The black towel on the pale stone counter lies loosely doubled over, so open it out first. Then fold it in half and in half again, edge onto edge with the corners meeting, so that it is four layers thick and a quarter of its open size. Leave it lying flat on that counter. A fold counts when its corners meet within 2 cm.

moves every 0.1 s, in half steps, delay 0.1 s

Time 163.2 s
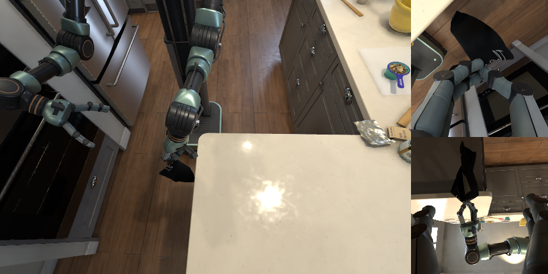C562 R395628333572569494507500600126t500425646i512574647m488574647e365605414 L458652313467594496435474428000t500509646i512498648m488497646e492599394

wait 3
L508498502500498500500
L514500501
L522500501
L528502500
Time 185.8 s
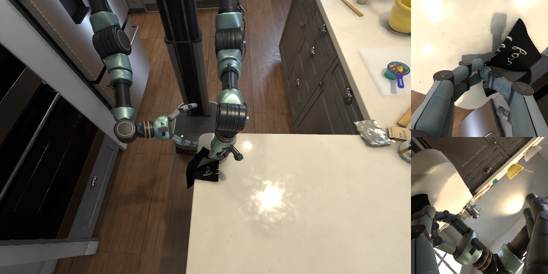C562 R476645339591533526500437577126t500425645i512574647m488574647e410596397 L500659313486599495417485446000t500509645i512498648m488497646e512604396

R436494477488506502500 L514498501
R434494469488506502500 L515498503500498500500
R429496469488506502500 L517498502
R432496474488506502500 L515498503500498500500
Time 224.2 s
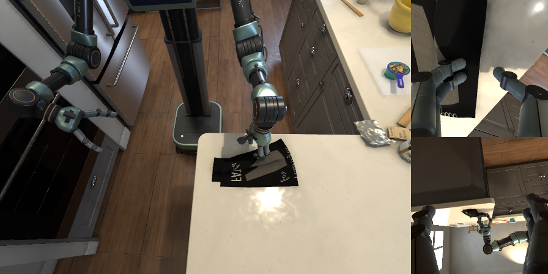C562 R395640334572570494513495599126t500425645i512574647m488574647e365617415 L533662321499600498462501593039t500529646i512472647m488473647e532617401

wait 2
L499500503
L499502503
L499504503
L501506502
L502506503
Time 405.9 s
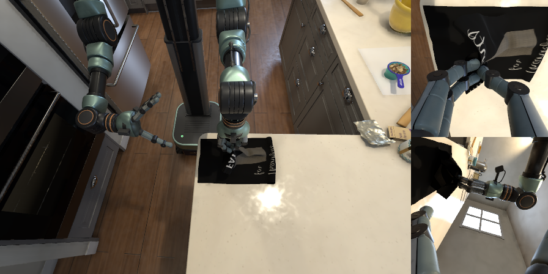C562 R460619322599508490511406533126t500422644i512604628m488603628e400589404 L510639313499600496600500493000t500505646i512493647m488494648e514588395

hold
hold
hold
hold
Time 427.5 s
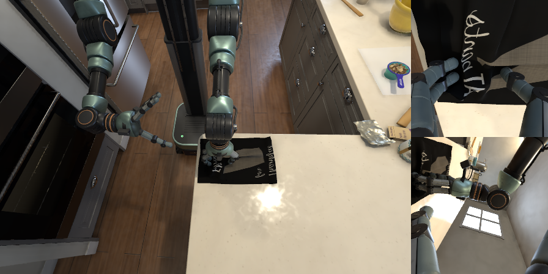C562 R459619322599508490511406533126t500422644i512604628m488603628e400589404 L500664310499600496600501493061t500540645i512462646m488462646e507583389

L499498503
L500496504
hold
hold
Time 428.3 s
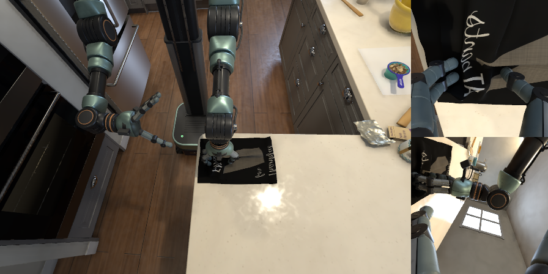C562 R459619323599508490511406533126t500422644i512604628m488603628e400589404 L500664310499600496600501493061t500540645i512462646m488462646e507583389

hold
L500500504
L500502504501500502500
Li500499501
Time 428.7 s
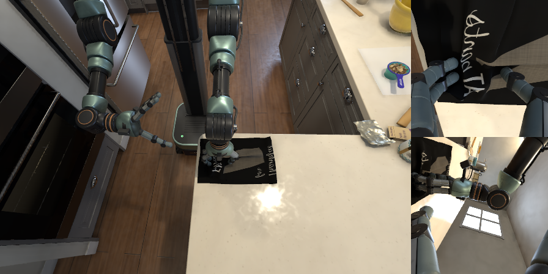C562 R459619323599508490511406533126t500422644i512604628m488603628e400589404 L500664310499600496600501493061t500540645i512462646m488462646e507583389

Li500499501
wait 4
Lt500500501
hold
hold
L500504504
Li500499500
hold
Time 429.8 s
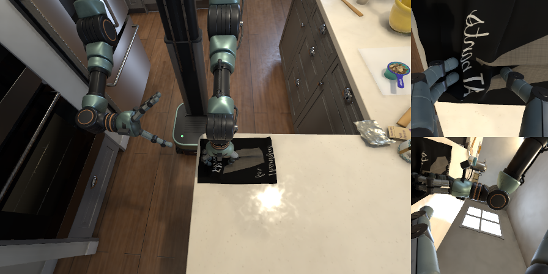C562 R459619323599508490511406533126t500422644i512604628m488603628e400589404 L500664310498600497600502493061t500539646i512462647m488461646e507582388

hold
Li500490500m500490500
hold
Li500490500m500490500
Li500490500m500490500
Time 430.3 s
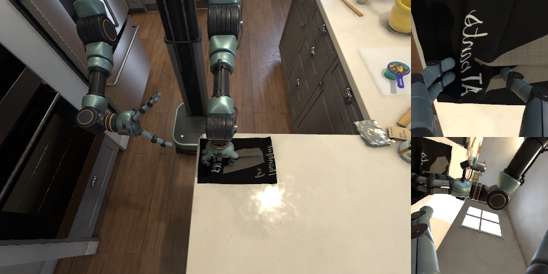C562 R459619323599508490511406533126t500422644i512604628m488603628e400589404 L500664310498600497600502493067t500539646i512456647m488454646e507582388

Li500490500
Lm500493500
Li500493500m500494500
Li500494500m500495500
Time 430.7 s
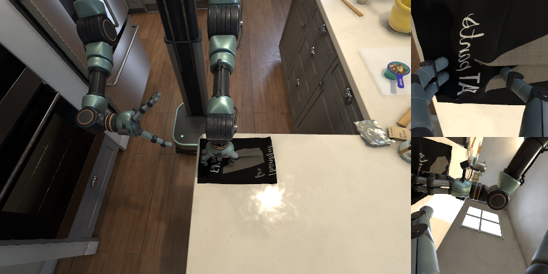C562 R459619323599508490511406533126t500422644i512604628m488603628e400589404 L500664310498600497600501493076t500539646i512447647m488445647e507582388

Li500494500m500495500
Li500495500m500496500
Li500495500m500496500
Li500495500m500496500
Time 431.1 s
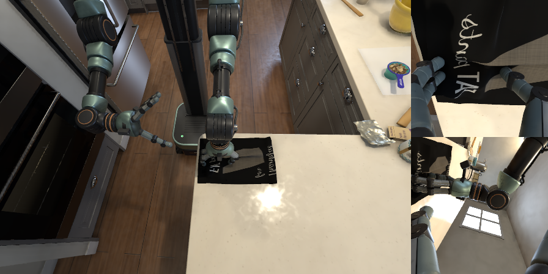C562 R459619323599508490511406533126t500422644i512604628m488603628e400589404 L500664310498600497600501493082t500539646i512441647m488440647e507582388

Li500495500
hold
hold
hold
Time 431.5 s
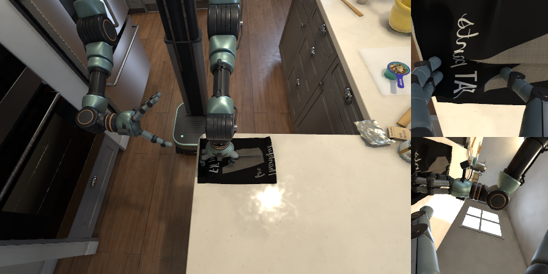C562 R459619323599508490511406533126t500422644i512604628m488603628e400589404 L500664310499600497600501493086t500539646i512437647m488437647e507582388

hold
Li500496500m500497500
hold
hold
Li500497500m500497500
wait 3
Li500499499
hold
hold
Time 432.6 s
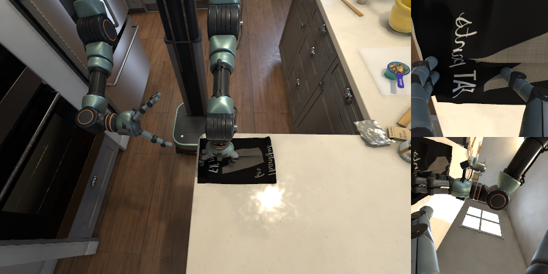C562 R459619323599508490511406533126t500422644i512604628m488603628e400589404 L500664310499600497600501493091t500540646i512432647m488431647e507582388

hold
L499496503
L500494504
L500488504
L500482504498498501500
L501472502497496499500
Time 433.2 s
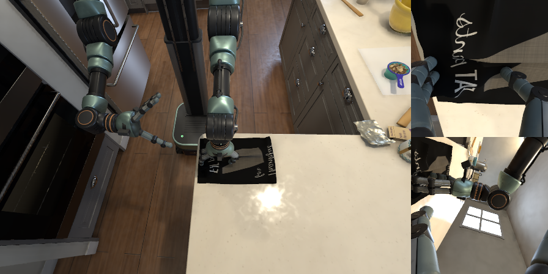C562 R459619322599508490511406533126t500422644i512604628m488603628e400589404 L500663310498600497600502493092t500540646i512431646m488431647e507583389

L500502504500502500500
L499514505
hold
hold
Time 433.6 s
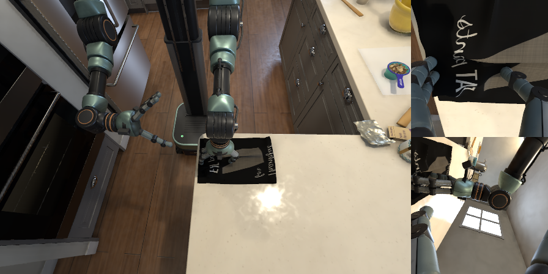C562 R459619323599508490511406533126t500422644i512604628m488603628e400589405 L500663311498600497600502493092t500540646i512431646m488431647e507583389

hold
L499486503500494500500
L499474503499488498500
L500466504499484498500
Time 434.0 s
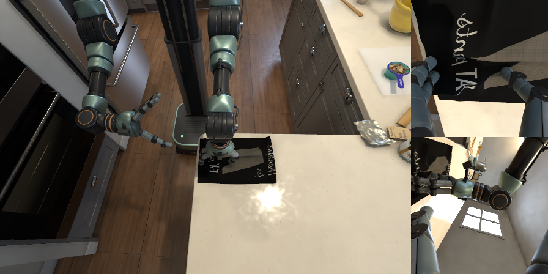C562 R460619322599508490511406533126t500422644i512604628m488603628e400589404 L500662310498600497600502495092t500540646i512431646m488431647e507583390

L500464504501480497500
L501468502501478497500
L501476502500476500500
L499482503498474501500
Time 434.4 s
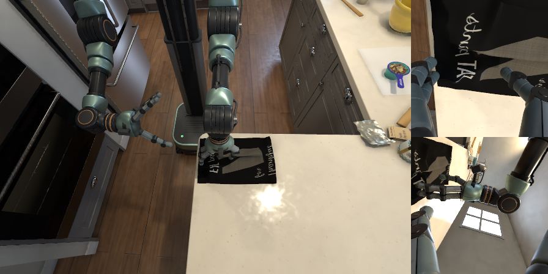C562 R460619323599508490511406533126t500422644i512604628m488603628e400589404 L500655310500600496600500507092t500540646i512431646m488431647e507585391

L501484502498474501500
L499484503501474502500
L499486503501476502500
L499486503498476501500
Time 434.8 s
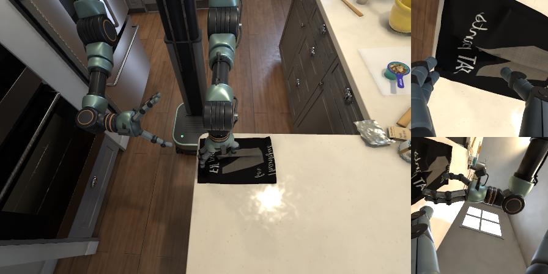C562 R459619322599508490511406533126t500422644i512604628m488603628e400589404 L500651310500600496596501529092t500540646i512431646m488431647e507586392

L501488502498474501500
L499488503501474502500
L499488503501476502500
L500488500500476500500
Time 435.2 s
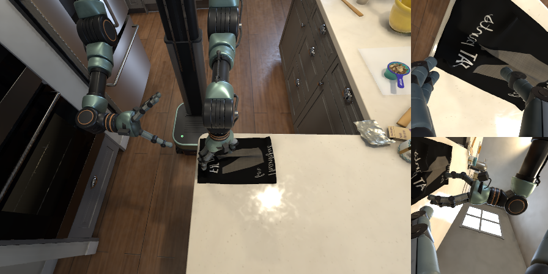C562 R459619322599508490511406533126t500422644i512604628m488603628e400589404 L500649310500600496588502547092t500540646i512431646m488431647e507586392

L500490500500474500500
L501490502498474501500
L499492503498474501500
L499494503500474500500
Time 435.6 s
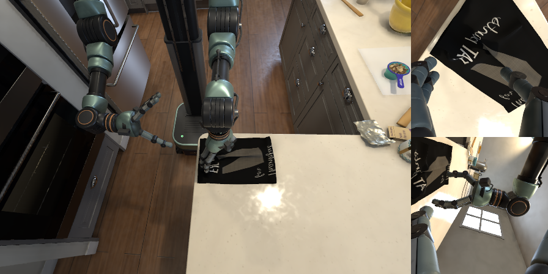C562 R459619322599508490511406533126t500422644i512604628m488603628e400589404 L500647309500600495578503563092t500540646i512431646m488431647e507586392

L499494503501476502500
L499494503499476503500
L500494500498476501500
L501496502500476500500
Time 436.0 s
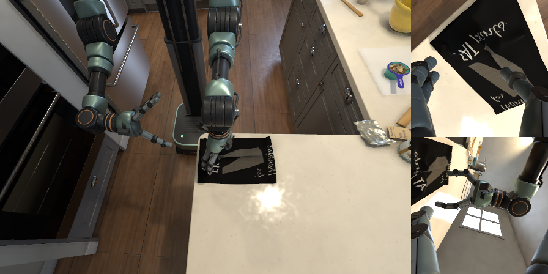C562 R459619322599508490511406533126t500422644i512604628m488603628e400589404 L500646309500600495564504577092t500540646i512431646m488431647e507586392

L499496503500478500500
L499496503498482501500
L499498503498488501500
L499498503500494500500
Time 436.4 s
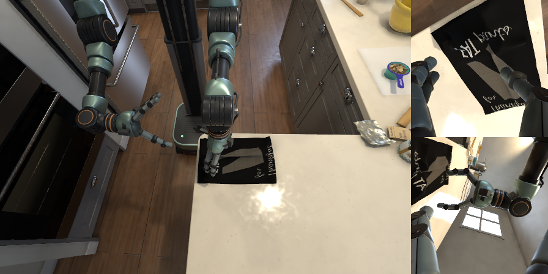C562 R459619322599508490511406533126t500422644i512604628m488603628e400589404 L500646309500600495552504586092t500540646i512431646m488431647e507586392

hold
hold
hold
R493496504 L493494500500496500500t500509499i500509500m500508500
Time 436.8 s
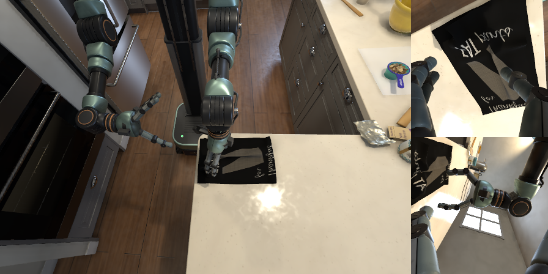C562 R459619322599508490511406533126t500422644i512604628m488603628e400589404 L500646309501600495548504588092t500540646i512431646m488431647e507586392

R486494503 L486488496501490502500t500505499i500512500m500512500
R479494503 L480484493501484502500i500512500m500511500
R472494504 L474480492502480499500i500512500m500511500
R468494504 L472478491503478501500i500512500m500511500
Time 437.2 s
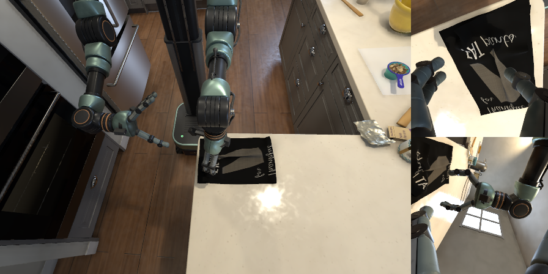C562 R456618322599508490511406533126t500422644i512604628m488603628e398590405 L497644307500600496540504592085t500545645i512443646m488442647e505584390

R466494505 L468476488503478501500i500512500m500511500
R465494506 L468476488503476501500t500498500i500512500m500511500
R466492505 L471476489501476502500t500496500i500511500m500512500
R469492506 L472478491501478502500t500495500i500505500m500505500
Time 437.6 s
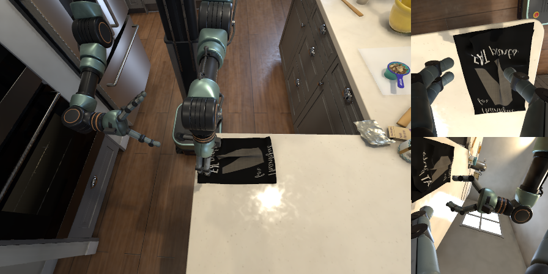C562 R448618323599508490511406533126t500422644i512604628m488603628e394591406 L490639304500600498523502597071t500544645i512457647m488455647e501578386

R472494507 L473480493503480501500t500495500i500504500m500505500
R476496507 L478482494503482501500t500501500i500501500m500500499
R484494504 L485486497500488500500t500497500i500504500m500504500
R493496504 L491490500500494500500t500498500i500501500m500502500
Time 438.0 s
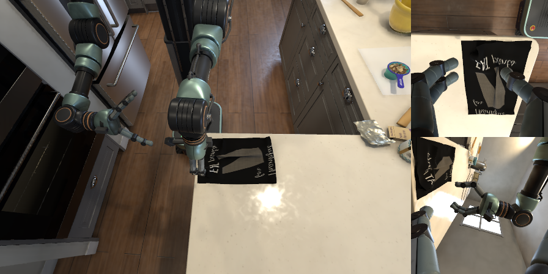C562 R443617324599508490511406532126t500422644i512604628m488603628e391591407 L485636302500600500508500600062t500541645i512462647m488461646e498573382

R498496504 Lt500494500i500503500m500504500
Lt500499500i500501500m500501500
Li500499500
Li500499500
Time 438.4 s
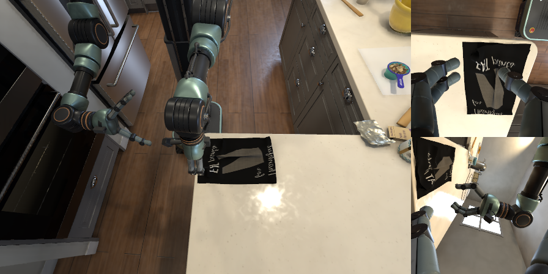C562 R442616324599508490511406533126t500422644i512604628m488603628e390591407 L484635302500600500507500600056t500537645i512464647m488464647e498572381

hold
L502498503
L503498505
hold
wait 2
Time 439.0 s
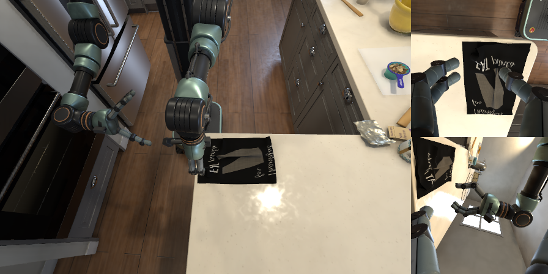C562 R442616324599508490511406533126t500422644i512604628m488603628e390591407 L484635302500600500507500600057t500538645i512463647m488463647e498572381

R501502502 L501502502
R501514502e500512493 L501512502e501510495
R500528504e500530496 L500528504e501530497
R500542504e500538496 L500542504e501536497
R501550502e499534489 L499550503e501534495
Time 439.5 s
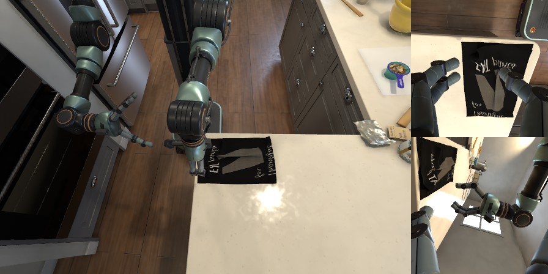C562 R442620324599508490511406533126t500422644i512604628m488603628e390595407 L484639302500600500507500600057t500538645i512463647m488463647e498576381

R501548502e500536491 L501548502e501536495
R499544503e499538494 L502544503e502538496
R500538504e500538496 L500538504e501538497
R500534504e500536496 L500534504e501536497
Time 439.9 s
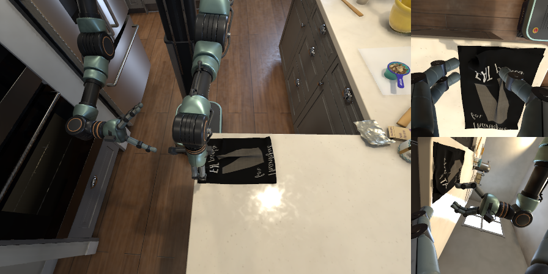C562 R442631324599508490511406533126t500422644i512604628m488603628e390604406 L484650302500600500507500600057t500538645i512463647m488463647e498585381

R500534504e500538496 L500532504e500534496
R501526502e499538498 L500526504e500534496
R501514502e501524497 L501514502e500522496
hold
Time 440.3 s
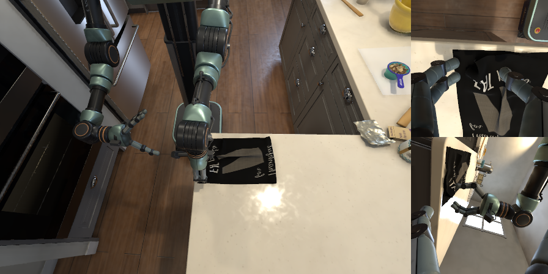C562 R442639324599508490511406533126t500422644i512604628m488603628e390613407 L484658302500600500507500600057t500538645i512463647m488463647e498594381

R500496504
L501498506
hold
hold
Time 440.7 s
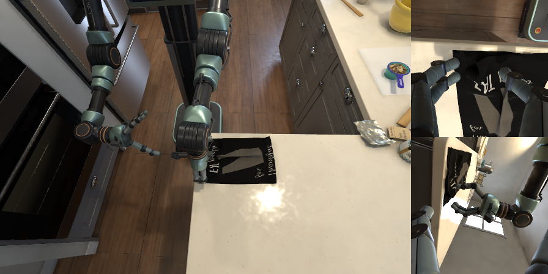C562 R442639324599508490511406533126t500422644i512604628m488603628e390614407 L484658302500600500507500600057t500538645i512463647m488463647e498595381

L501504502
L501510502
L500516504
L501516506500500500500
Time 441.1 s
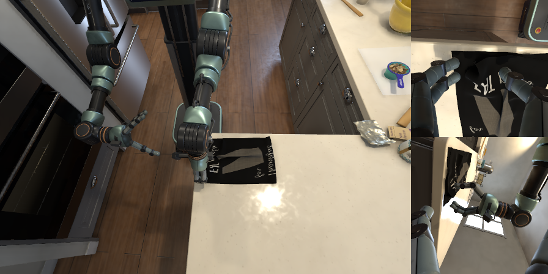C562 R442639324599508490511406533126t500422644i512604628m488603628e390614407 L484659302500600500507500600057t500538645i512463647m488463647e498595381

L501510506
hold
L499498503500500500500
hold
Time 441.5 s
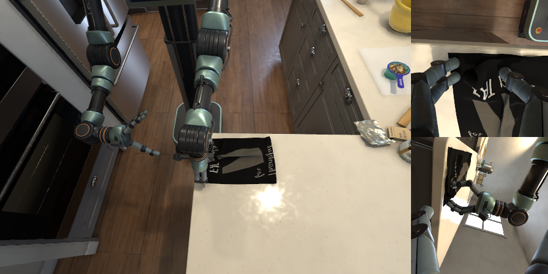C562 R442639324599508490511406533126t500422644i512604628m488603628e390614407 L484662302500600500507500600057t500538645i512463647m488463647e498595381

hold
hold
L500498504
L500502504
L502504503
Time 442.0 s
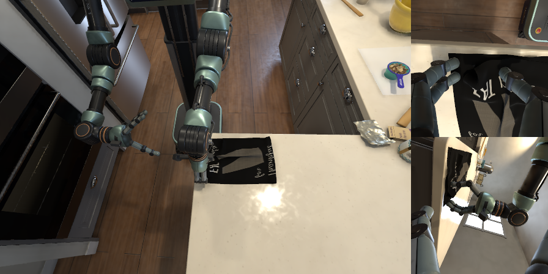C562 R442639324599508490511406533126t500422644i512604628m488603628e390614407 L484662302500600500507500600057t500538645i512463647m488463647e498595381

L502504503
L499504503
L499504503
L500502504
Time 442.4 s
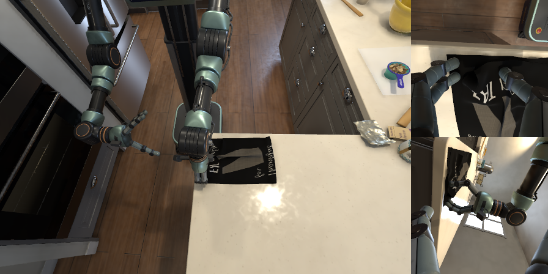C562 R442639324599508490511406533126t500422644i512604628m488603628e390614407 L484664302500600500507500600057t500538645i512463647m488463647e498594380

L503504505
L502508503m500499500
L500498504
hold
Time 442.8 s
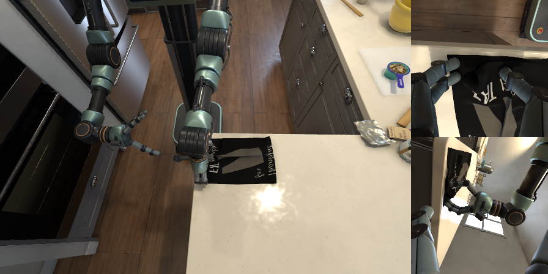C562 R442639324599508490511406533126t500422644i512604628m488603628e390614407 L484664302500600500507500600057t500538645i512464646m488464646e498594380

L502498503
hold
hold
Li500499500
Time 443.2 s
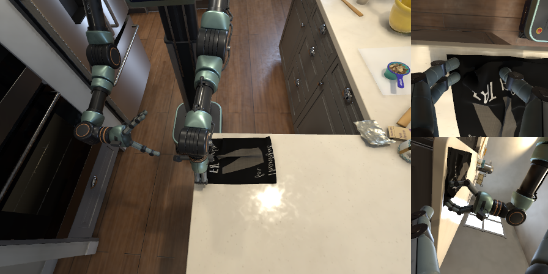C562 R442639324599508490511406533126t500422644i512604628m488603628e390614407 L484664302500600500507500600058t500538645i512463646m488463646e498594380

hold
L500500504
hold
hold
L500502504
Lm500500501
hold
Li500499501
hold
hold
Lm500499500
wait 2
Lt500512500
hold
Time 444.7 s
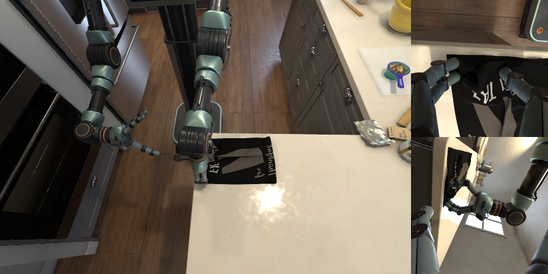C562 R442639324599508490511406533126t500422644i512604628m488603628e390614407 L484664302500600500507500600058t500538645i512463647m488463647e498594380

Lt500512499
Lt500509500
hold
Lt500505500
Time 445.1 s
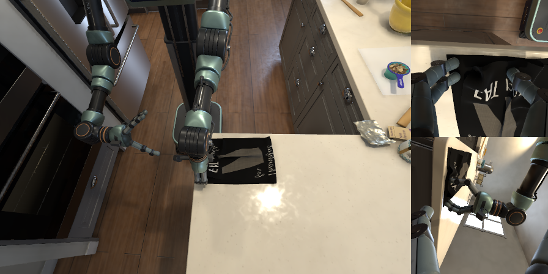C562 R442639324599508490511406533126t500422644i512604628m488603628e390614407 L484664302500600500507500600071t500551645i512463647m488463647e498594380

Lt500505500
hold
Lt500504500
Lt500504500
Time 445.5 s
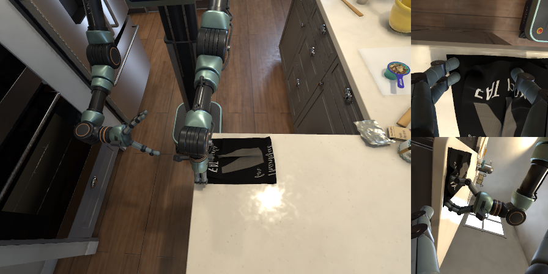C562 R442639324599508490511406533126t500422644i512604628m488603628e390614407 L484664302500600500507500600077t500557645i512463647m488463647e498594380

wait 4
L502496503t500501500
L502492503
L502484503
L500478504
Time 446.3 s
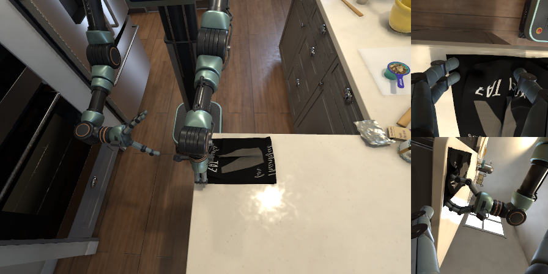C562 R442639324599508490511406533126t500422644i512604628m488603628e390614407 L484664302500600500507500600080t500560645i512463647m488463647e498594380

L500476504
L500498504
hold
hold
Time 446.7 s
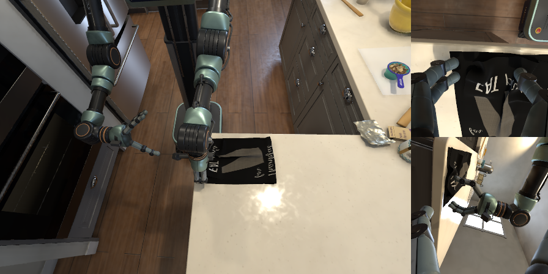C562 R442639324599508490511406533126t500422644i512604628m488603628e390614407 L484661302500600500507500600081t500560645i512462647m488463647e498595381

hold
hold
L500492504
L500490504
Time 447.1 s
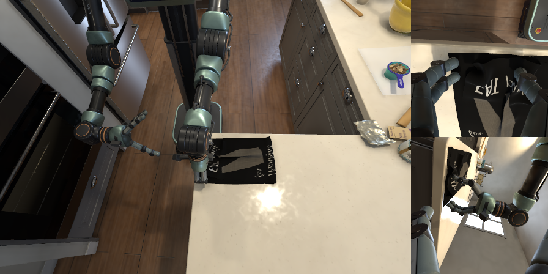C562 R442639324599508490511406533126t500422644i512604628m488603628e390614407 L484662302500600500507500600081t500560645i512462647m488463647e498594381

L499486503
L499484503
L501484502
L501484502
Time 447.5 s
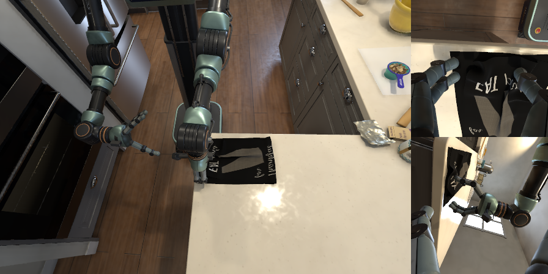C562 R442639324599508490511406533126t500422644i512604628m488603628e390614407 L484659302500600500507500600081t500560645i512462647m488463647e498595381

L501484502
L500488504
hold
hold
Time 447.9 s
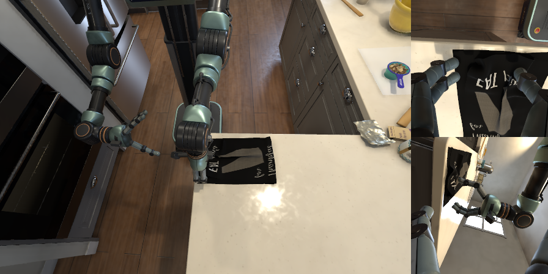C562 R442639324599508490511406533126t500422644i512604628m488603628e390614407 L484657302500600500507500600081t500560645i512462647m488463647e498595381

hold
L504494511500502500500t500493500i500485499m500485500
L508490523498506501500t500498500i500480499m500480500
L514492536498508501500
